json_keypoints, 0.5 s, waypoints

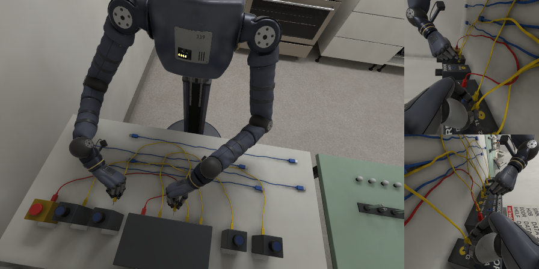R 587 -210 72, 63 0 -77, 0 100 -1, 0, tips 16 37 124, 16 57 126, 7 45 63, -10 43 56, -22 42 51. L 587 22 76, 64 0 -77, 0 100 0, 0, tips 15 -37 124, 16 -57 125, 7 -45 63, -10 -43 56, -22 -42 51. Base. Camera 698 86 850, -49 -1 -87, -14 99 7
{"right": {"points": [510.5, -210.0, 164.9, 586.7, -220.4, 72.2, 586.7, -200.4, 72.1], "thumb": [15.8, 37.2, 124.0], "index": [15.8, 57.3, 125.5], "middle": [6.8, 44.8, 62.6], "ring": [-10.1, 42.7, 56.1], "little": [-21.8, 41.8, 51.0]}, "left": {"points": [510.3, 22.3, 168.0, 587.3, 32.4, 76.0, 587.3, 12.4, 75.9], "thumb": [14.6, -37.1, 123.8], "index": [15.8, -57.3, 125.4], "middle": [6.7, -44.7, 62.9], "ring": [-10.5, -43.1, 55.8], "little": [-22.0, -41.7, 50.8]}, "base": [0.0, 0.0, 0.000]}

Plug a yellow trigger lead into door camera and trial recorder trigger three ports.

{"right": {"points": [518.9, -209.1, 133.2, 596.2, -219.1, 41.5, 596.2, -199.1, 41.4], "thumb": [16.8, 46.7, 120.5], "index": [17.8, 46.9, 122.1], "middle": [6.7, 44.6, 63.3], "ring": [-10.1, 42.4, 56.2], "little": [-21.2, 41.1, 51.1]}, "left": {"points": [519.2, 22.0, 134.6, 596.3, 32.1, 42.6, 596.3, 12.1, 42.7], "thumb": [16.6, -46.1, 120.8], "index": [17.3, -47.8, 122.3], "middle": [6.7, -44.7, 62.8], "ring": [-10.7, -43.4, 55.6], "little": [-21.4, -41.3, 50.7]}}
